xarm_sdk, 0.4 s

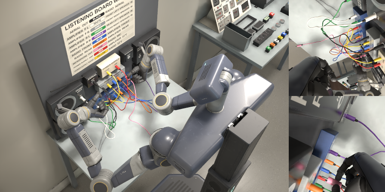R 594 -68 222, 29 87 -40, 1 -42 -91, 1, tips 18 35 106, 19 57 108, 6 45 62, -10 44 56, -22 42 50. L 476 190 412, 22 -97 13, 10 15 98, 12, tips 18 -28 106, 17 -67 108, 6 -44 74, -10 -40 66, -21 -39 59. Base. Camera -272 718 1571, 42 -45 -79, -71 -70 2
right.set_servo_cartesian([594.3, -67.5, 222.3, -114.0, -7.3, -15.2])
right.set_gripper_position(11)
right.move_thumb(17.8, 34.7, 106.0)
right.move_index(19.4, 57.1, 107.9)
right.move_middle(6.2, 44.8, 61.8)
right.move_ring(-10.1, 43.6, 55.5)
right.move_little(-22.1, 42.5, 50.1)
left.set_servo_cartesian([476.0, 190.3, 412.2, 82.7, 7.4, 11.8])
left.set_gripper_position(107)
left.move_thumb(17.5, -27.9, 106.5)
left.move_index(17.4, -66.6, 107.8)
left.move_middle(6.1, -43.6, 73.8)
left.move_ring(-9.9, -40.2, 65.9)
left.move_little(-21.5, -39.2, 59.4)
base.move(0.0, 0.0, 0.0)

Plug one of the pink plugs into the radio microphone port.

right.set_servo_cartesian([608.9, -68.0, 223.5, -113.4, -7.2, -14.6])
right.set_gripper_position(0)
right.move_thumb(19.3, 42.1, 102.6)
right.move_index(20.1, 49.3, 103.1)
right.move_middle(6.2, 44.8, 61.7)
right.move_ring(-10.2, 43.7, 55.5)
right.move_little(-21.5, 42.0, 50.4)
left.set_servo_cartesian([476.2, 190.2, 412.1, 82.7, 7.5, 11.8])
left.set_gripper_position(111)
left.move_thumb(16.8, -27.7, 106.6)
left.move_index(17.3, -66.5, 107.7)
left.move_middle(6.2, -43.2, 73.7)
left.move_ring(-9.9, -40.2, 65.7)
left.move_little(-21.3, -38.7, 59.0)
base.move(-0.1, 0.0, 0.0)
